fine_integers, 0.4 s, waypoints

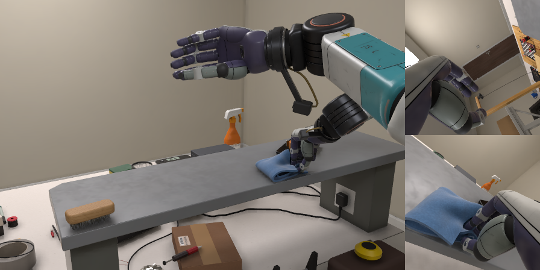R 534 -289 22, 12 -17 -98, 55 -81 21, 8, tips 15 36 123, 21 61 123, 4 57 123, -13 57 119, -28 54 107. L 698 108 311, 83 54 -15, -54 84 0, 30, tips 15 -25 122, 21 -70 123, 4 -70 123, -12 -71 120, -28 -72 108. Camera 485 720 409, 28 -91 -30, -96 -28 -1
53372,-28911,2189,28077,8647,970,847,1483,3570,12264,2074,6141,12252,413,5693,12333,-1269,5656,11907,-2770,5416,10689,69811,10839,31145,-4942,16727,4231,3032,1490,-2460,12185,2113,-7004,12273,406,-6980,12259,-1240,-7081,11969,-2775,-7246,10755

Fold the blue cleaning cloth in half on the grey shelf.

53272,-29326,3595,28087,8658,959,0,1477,4455,12200,2072,6385,12295,407,4907,12270,-1271,5008,11910,-2775,5026,10605,69713,10901,31148,-4944,16725,4233,3040,1534,-2435,12193,2096,-6948,12271,409,-6984,12256,-1244,-7090,11972,-2768,-7233,10755
